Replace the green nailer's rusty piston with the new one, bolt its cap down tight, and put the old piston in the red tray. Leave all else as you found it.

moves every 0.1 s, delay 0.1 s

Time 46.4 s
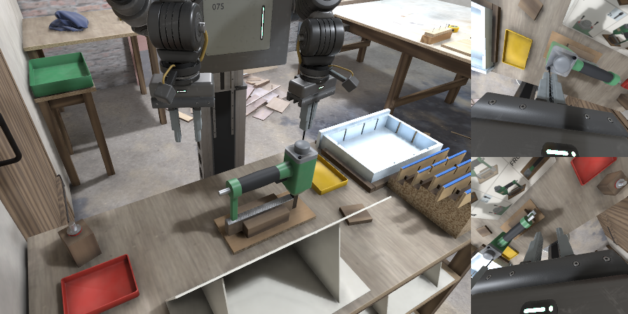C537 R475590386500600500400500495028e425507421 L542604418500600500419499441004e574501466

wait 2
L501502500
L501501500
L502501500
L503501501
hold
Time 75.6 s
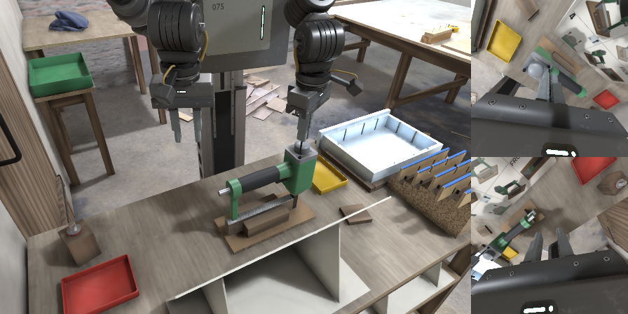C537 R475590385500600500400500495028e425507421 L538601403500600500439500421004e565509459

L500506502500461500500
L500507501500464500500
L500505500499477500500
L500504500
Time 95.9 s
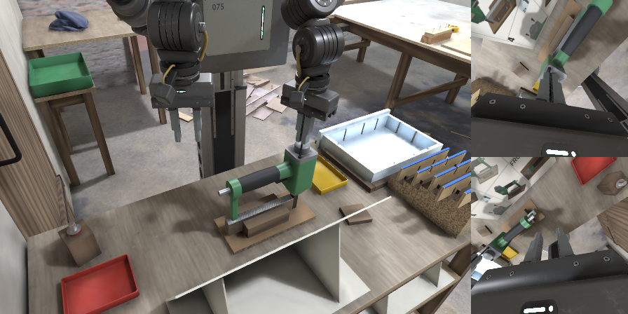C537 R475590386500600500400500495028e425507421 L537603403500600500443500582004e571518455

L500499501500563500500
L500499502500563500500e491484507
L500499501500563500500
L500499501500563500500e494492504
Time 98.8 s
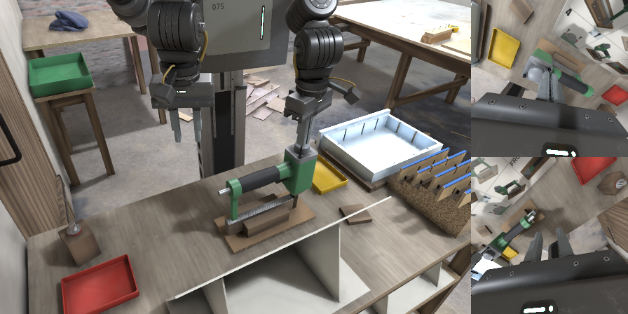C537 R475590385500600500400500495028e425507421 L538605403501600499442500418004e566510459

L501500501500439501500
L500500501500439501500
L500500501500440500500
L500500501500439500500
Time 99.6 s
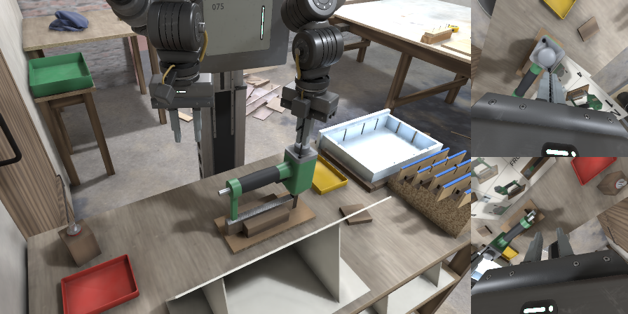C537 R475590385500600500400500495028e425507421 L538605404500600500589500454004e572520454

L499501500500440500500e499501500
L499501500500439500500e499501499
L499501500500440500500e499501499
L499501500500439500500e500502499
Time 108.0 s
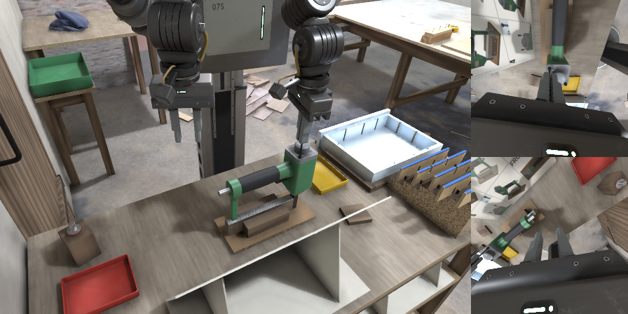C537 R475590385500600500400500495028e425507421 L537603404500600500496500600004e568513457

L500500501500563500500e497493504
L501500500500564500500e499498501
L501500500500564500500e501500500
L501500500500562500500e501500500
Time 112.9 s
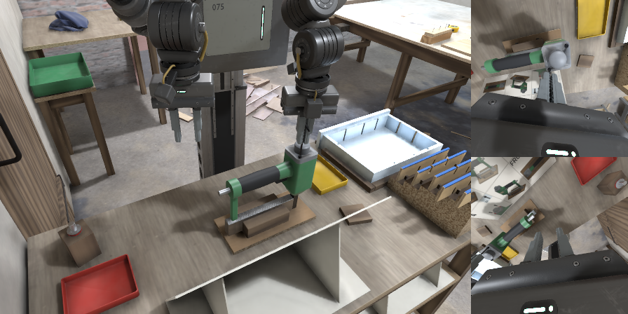C537 R475590385500600500400500495028e425507421 L538604404500600500597500526004e572520454

L500501500500438500500e499500500
L500501500500439500500e500501500
L500501499500439500500e500502499
L500500499500439500500e498500499
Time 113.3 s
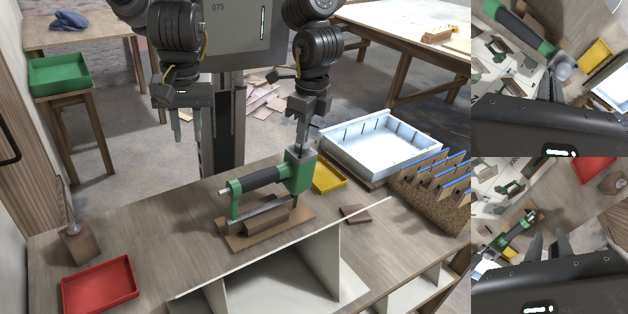C537 R475590385500600500400500495028e425507422 L537604404500600500544500590004e572520454

L500501499500439500500e498500499
L500501499500440500500e499501499
L500501499500440500500e499502499
L500501499500439500500e499500500
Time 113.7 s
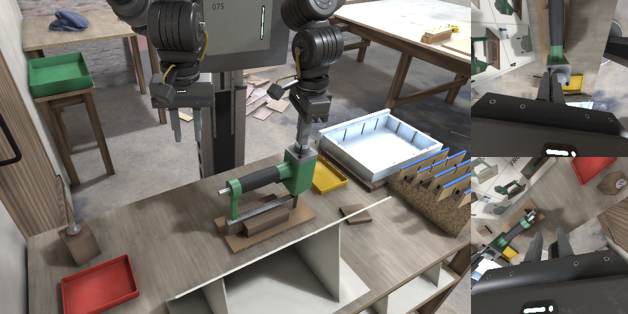C537 R475590386500600500400500495028e425507421 L537604403500600500461500592004e572521454

L500501500500439500500e499500500
L501501500500441500500e501501500
L501501500500451500500
L501501500500463500500
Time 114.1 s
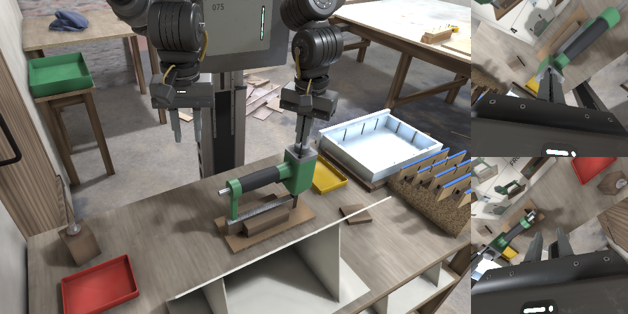C537 R475590385500600500400500495028e425507422 L538604403500600500407500537004e572521454

L501498500500479500500
L501496500500496501500
L500495500500520500500
L500496501500541500500
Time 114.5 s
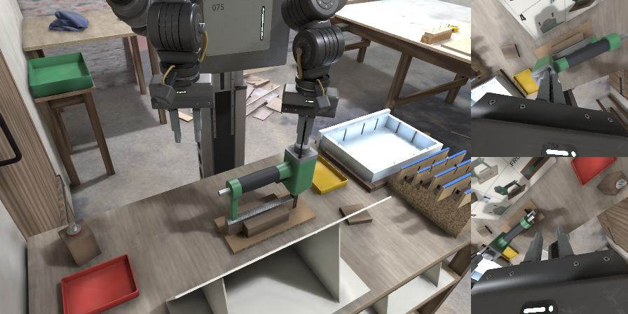C537 R475590385500600500400500495028e425507422 L538603403500600500404500529004e573521454

L499498501500552499500
L499499501500554500500
L499499500500554500500
L500500501500551500500
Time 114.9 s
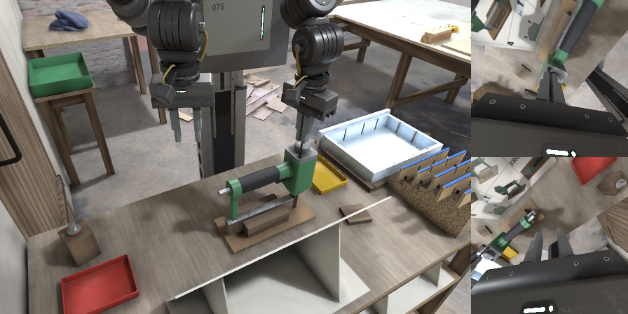C537 R475590385500600500400500495028e425507422 L537603403500600500450500586004e570517455

L500501501500533500500e496491504
L500502501
L500503500
L500504500
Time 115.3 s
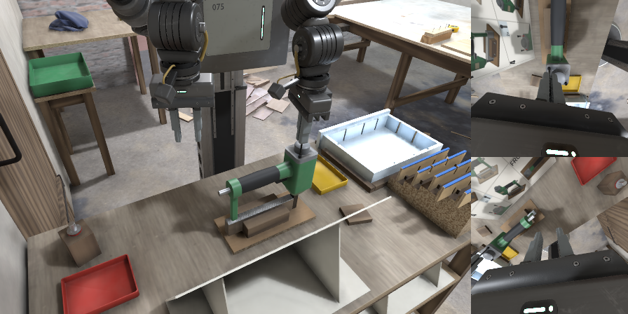C537 R475590386500600500400500495028e425507422 L537603404500600500477500597004e569515456

L500504500500500500500
hold
hold
L500501500500478500500
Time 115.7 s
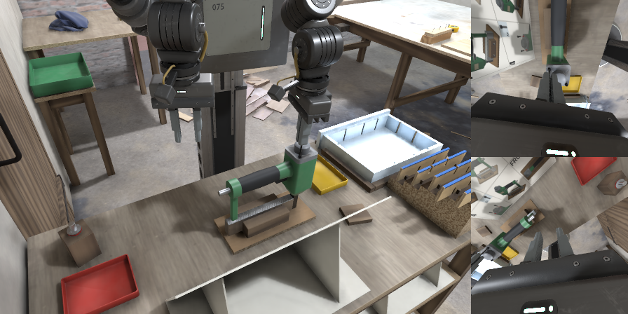C537 R475590386500600500400500495028e425507421 L537604404500600500477500597004e569516456

L500501500500455500500
L501501500500444501500
L501500500500443501500e505509496
L501500500500442501500e502504498
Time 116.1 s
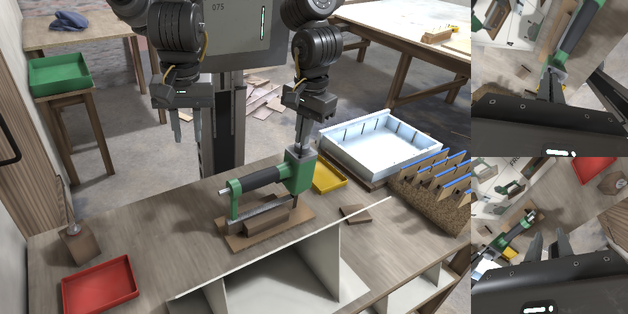C537 R475590385500600500400500495028e425507421 L537604403500600500421500561004e572520454

L501500500500445500500
L501500500500465500500
hold
hold
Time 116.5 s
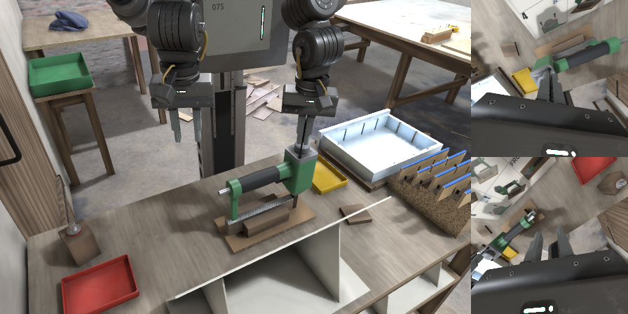C537 R475590385500600500400500495028e425507422 L538604403500600500401500514004e573522454

hold
R505501502500499500530 L500499501
R512502505500498500500 L500496501
R523504509500495500500 L501491501e497489504
R532506514500493500500 L504486502e497483507
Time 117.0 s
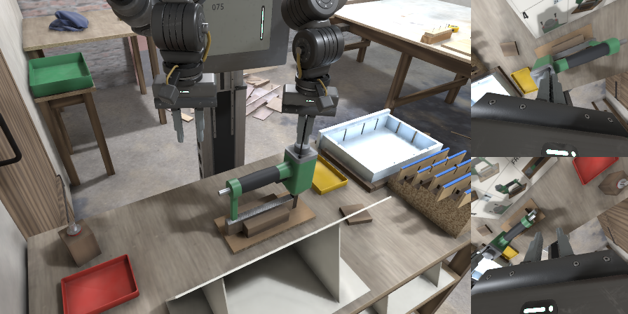C537 R478590387500600500400501493040e428508421 L538603403500600500401500514004e573520454

R543508517500491500500 L511482507e506481510
R550508519500490500500 L520480512500499500500e519483512
R555508520500490500500 L532481517e532483516
R557508521499489500500 L543484522e541485520
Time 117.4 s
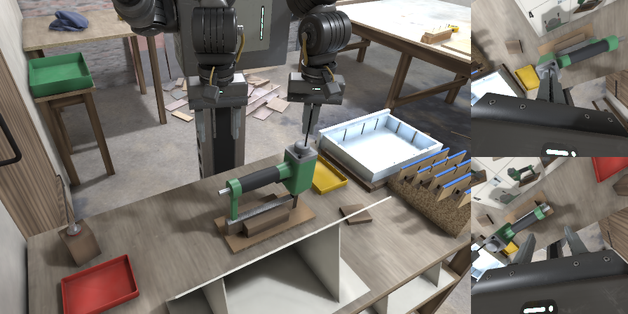C537 R496594393500600501402500480058e444509420 L543596406500600499401500513004e579513459

R557510523499489500500 L549487527e547487524
R556510524500489500500 L550489530e549489527
R555509523500489500500 L550493531e548492529
R554509522500490499500 L549496530e545496530
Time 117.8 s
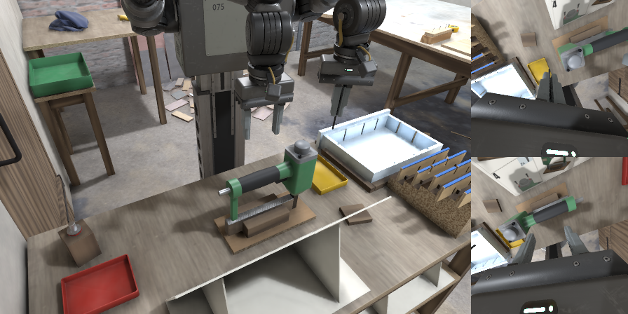C537 R519598402500600500406500465058e464511424 L563591417500600499401500513004e599508470

R548509520500491499500 L549498530501499500500e542498531
R539508516500493500500 L549498529e536494534
R527506512500496500500 L550499529e532491537
R517504508500498499500 L549499529e531494537
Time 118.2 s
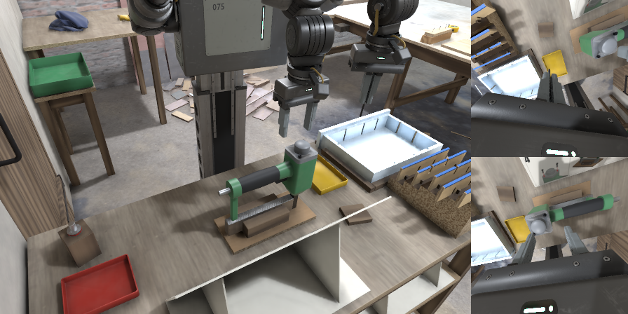C537 R537601410499600500411499455058e480515429 L583590429500600500401500513004e615506484

R508501503 L543499526e528499533
L534499522
L524500515
L515499510
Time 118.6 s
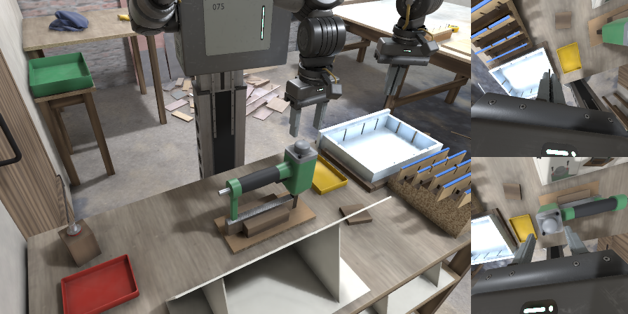C537 R540602411500600500411500454058e481516430 L599590439499600500401499513004e625506496

L507499505
hold
L500500500
R500500500
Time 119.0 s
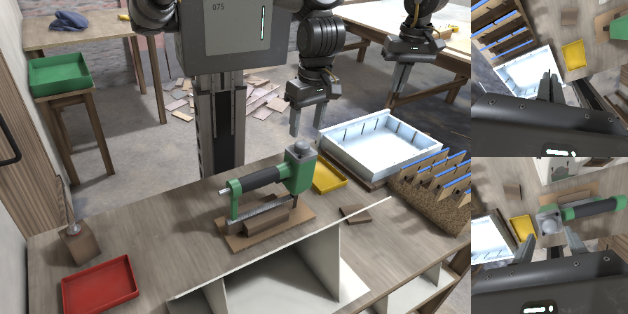C537 R540602411500600500411500454058e481516430 L602590441500600500401500513004e626507497

hold
R500503501
R499508501
R498515501
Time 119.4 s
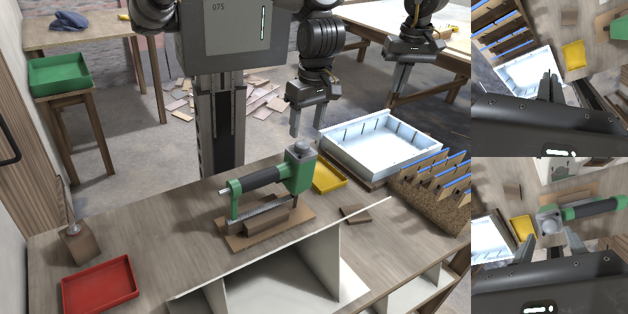C537 R540603411500600500411500454058e481516429 L602590441500600500401500512004e626507497

R497522501
R498525501
R499522501
R500515500
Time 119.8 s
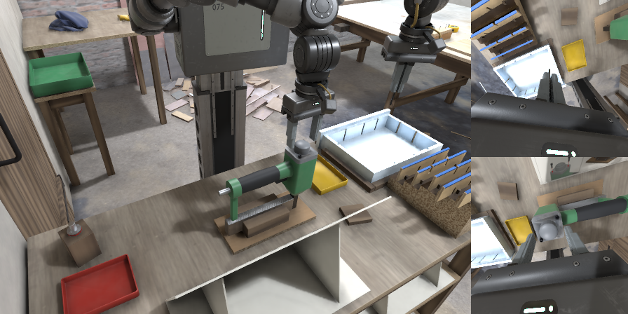C537 R540612411500600500411500454058e481522426 L602590441500600500401500512004e626507497

R500509500
R500505500
hold
hold
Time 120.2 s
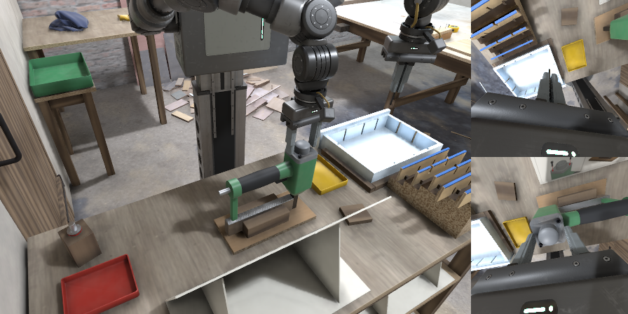C537 R540615411500600500411500454058e482524426 L602590441500600500401500512004e626507497

R500500500
hold
R500500501500500500460
R500500501500500500460
R500500500500500500460
R499500500500500500460
R499500500500500500462
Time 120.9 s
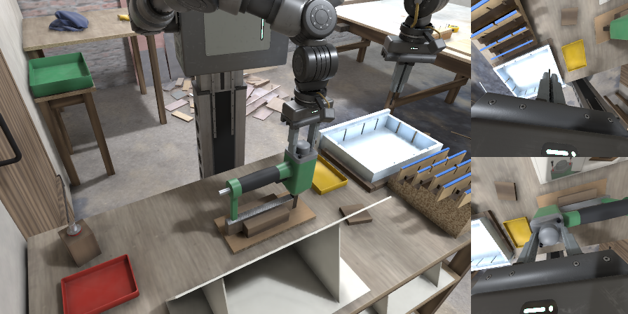C537 R540615411500600500411500454038e482524426 L602590441500600500401500512004e626507497

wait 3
R500499500
hold
R500497500
R500495500
R500494500
R500494500
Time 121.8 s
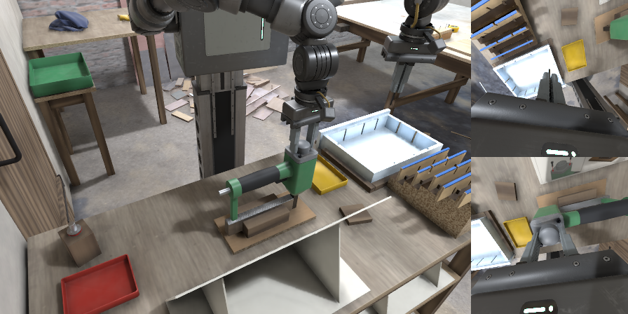C537 R540614411500600500411500454038e482523426 L602590441500600500401500512004e626507497

R500495500
hold
R500498501
hold
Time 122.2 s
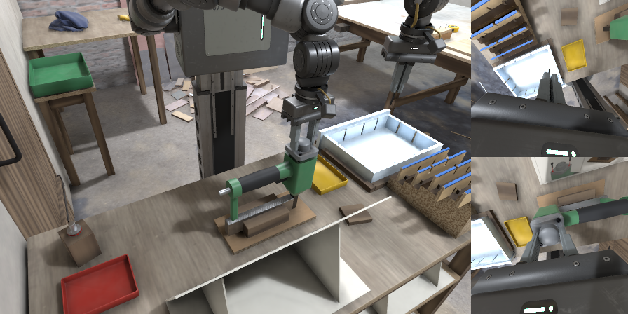C537 R540612411500600500411500454038e482522426 L602590441500600500401500513004e626507497

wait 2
R499496500
R499492501
R495486505
R490481511
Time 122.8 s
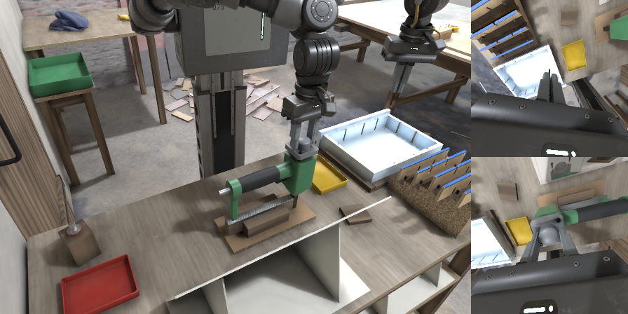C537 R540611412500600500411500454038e481520427 L602590441500600500401500512004e626507497

R482478519
R475480527
R470488533e473483496
R469498535e475489495
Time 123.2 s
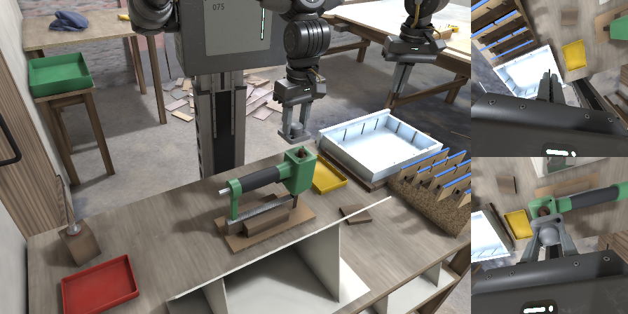C537 R532603420501600500411500454038e471513425 L602590441500600500401500512004e626507497

R472513533
R476527527
R481542522
R484552517500500501500
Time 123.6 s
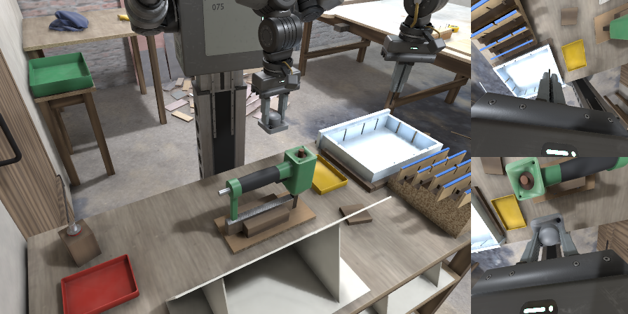C537 R521610432501600500411500454038e465517421 L602590441500600500401500512004e626507497

R485559516
R485559516e511542488
R485558517e510542490
R486557516e509545491
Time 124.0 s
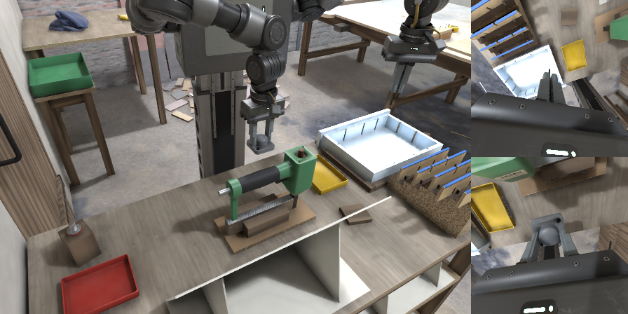C537 R515634439500600500411499454038e469534416 L602590441500600500401500512004e626507497

R488553514e509543494
R490548512e509540497
R493540509e506533498
R496530505
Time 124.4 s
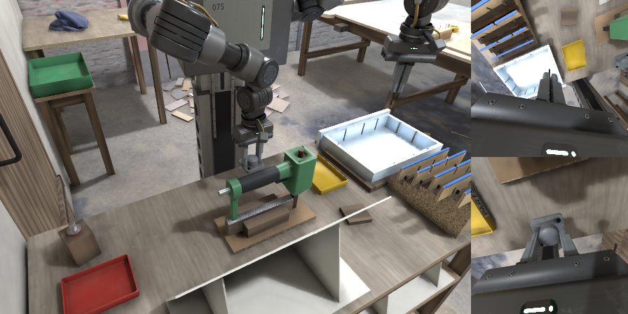C537 R511655444500600500411500454038e473551414 L602590441500600500401500512004e626507497

R497521503
R498513501
R500506500
R500503500
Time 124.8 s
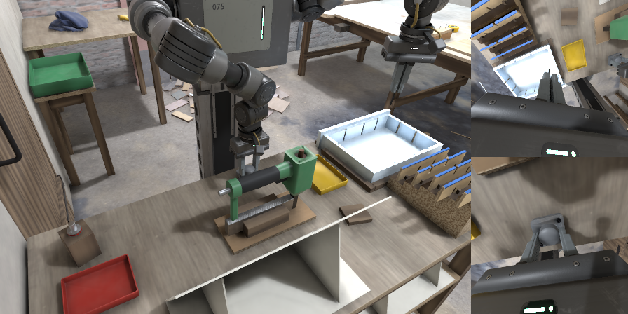C537 R510663445500600500411500454038e473556414 L602590441500600500401500513004e626507497

hold
hold
R500499500
hold
hold
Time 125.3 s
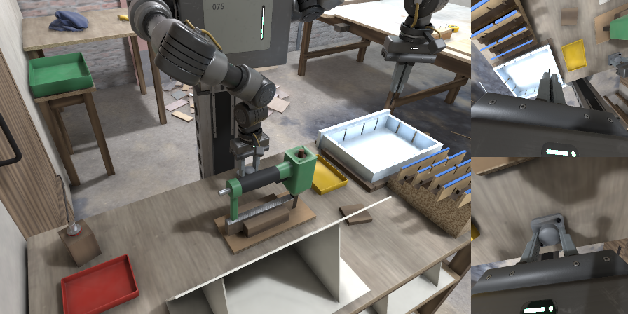C537 R510663445500600500411500454038e473557414 L602590441500600500401500512004e626507497

hold
R500500501500500500519
hold
hold
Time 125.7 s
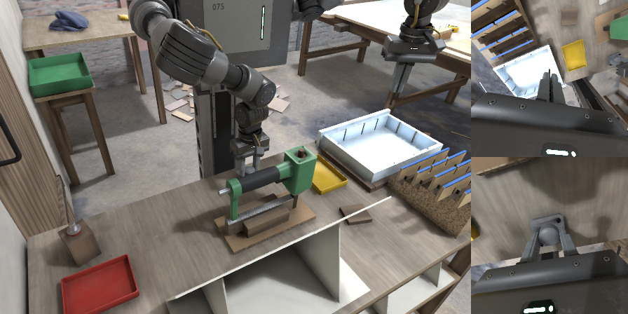C537 R510663445500600500411500454038e473557414 L602590441500600500401500512004e626507497

hold
hold
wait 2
R499497500
R499494500
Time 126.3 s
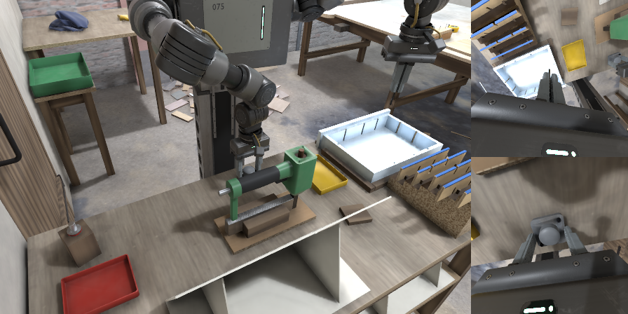C537 R510663445500600500411500454057e473556414 L602590441500600500401500512004e626507497

R500487499500499499500
R501479498499499498500
R503469495497496494500
R506463492494493489500
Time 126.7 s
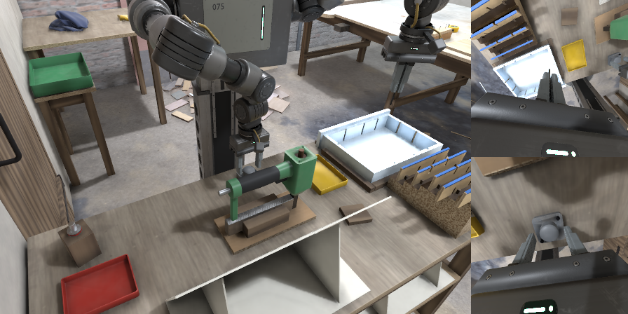C537 R510657445502600499412501453057e471550413 L602590441500600500401500512004e626507497

R511457487490489483500
R515453484486486477500e468468495
R516449482482484474500
R516447482480484473500
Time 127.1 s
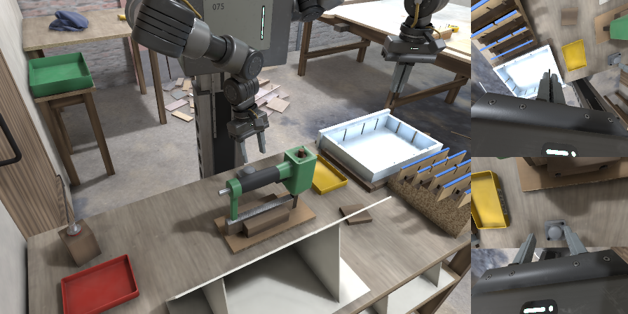C537 R515639439529595486423514438057e459537411 L602590441500600500401500512004e626507497

R516450481478485473500
R518453479477485474500
R517464478478488477500
R516476478481491481500
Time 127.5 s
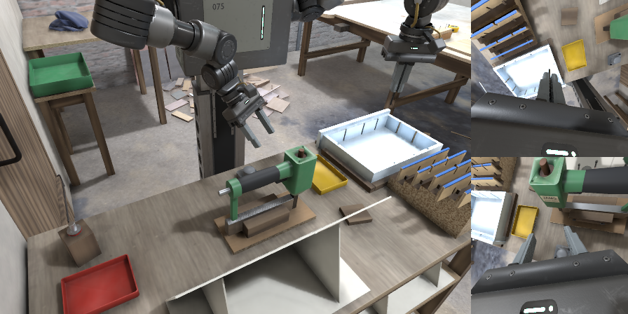C537 R522619431564571470445516418057e438544407 L602590441500600500401500512004e626507497

R514484478484494485500
R514488476485495486500
R516491474485495486500
R514495473486496488500
